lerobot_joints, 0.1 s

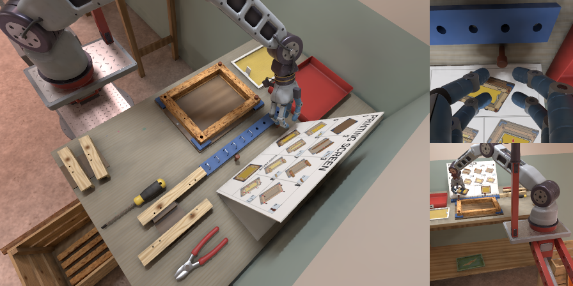R joints -43 54 68 -31 40 -27, 939 480 893, 49 0 -87, 0 100 0, 28, tips 18 -22 146, 18 22 147, -18 21 146, -18 -22 146. Torso joints 380. Base. Camera 1036 -15 1505, -27 35 -90, 65 75 10
{"j1.pos": -42.5, "j2.pos": 54.2, "j3.pos": 67.6, "j4.pos": -31.2, "j5.pos": 39.7, "j6.pos": -26.7, "grip.pos": 22, "thumb_x.pos": 18.3, "thumb_y.pos": -22.1, "thumb_z.pos": 146.5, "index_x.pos": 18.4, "index_y.pos": 21.8, "index_z.pos": 146.5, "middle_x.pos": -18.4, "middle_y.pos": 21.3, "middle_z.pos": 146.3, "ring_x.pos": -18.4, "ring_y.pos": -21.6, "ring_z.pos": 146.2, "t1.pos": 380.0, "forward.pos": 0.0, "left.pos": 0.0, "turn_left.pos": 0.0}

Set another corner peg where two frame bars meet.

{"j1.pos": -42.3, "j2.pos": 55.0, "j3.pos": 66.7, "j4.pos": -31.2, "j5.pos": 39.5, "j6.pos": -26.9, "grip.pos": 22, "thumb_x.pos": 18.3, "thumb_y.pos": -21.8, "thumb_z.pos": 147.0, "index_x.pos": 18.4, "index_y.pos": 21.9, "index_z.pos": 146.6, "middle_x.pos": -18.4, "middle_y.pos": 21.6, "middle_z.pos": 146.4, "ring_x.pos": -18.4, "ring_y.pos": -22.0, "ring_z.pos": 146.3, "t1.pos": 380.0, "forward.pos": -0.1, "left.pos": 0.0, "turn_left.pos": 0.0}
